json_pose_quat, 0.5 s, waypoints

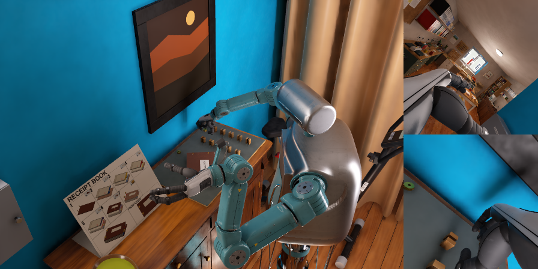R 481 -576 61, 3 0 -100, 86 -51 2, 24, tips 16 20 106, 17 73 107, 6 44 74. L 465 408 611, 99 -11 0, -11 -99 0, 96, tips 15 12 123, 21 -106 124, 4 -106 125. Base. Camera 229 1176 1339, 12 -80 -59, -99 -13 -3
{"right": {"position": [0.481, -0.576, 0.061], "rotation": [0.006, 0.870, 0.493, 0.014], "gripper": 0.024, "thumb": [0.016, 0.020, 0.106], "index": [0.017, 0.073, 0.107], "middle": [0.006, 0.044, 0.074]}, "left": {"position": [0.465, 0.408, 0.611], "rotation": [0.041, 0.706, -0.040, 0.706], "gripper": 0.096, "thumb": [0.015, 0.012, 0.123], "index": [0.021, -0.106, 0.124], "middle": [0.004, -0.106, 0.125]}, "base": [0.000, 0.000, 0.000]}

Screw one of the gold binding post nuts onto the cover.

{"right": {"position": [0.495, -0.661, 0.049], "rotation": [0.000, 0.913, 0.408, 0.002], "gripper": 0.022, "index": [0.016, 0.072, 0.107]}, "left": {"rotation": [0.041, 0.705, -0.041, 0.707]}, "base": [0.000, -0.001, -0.001]}
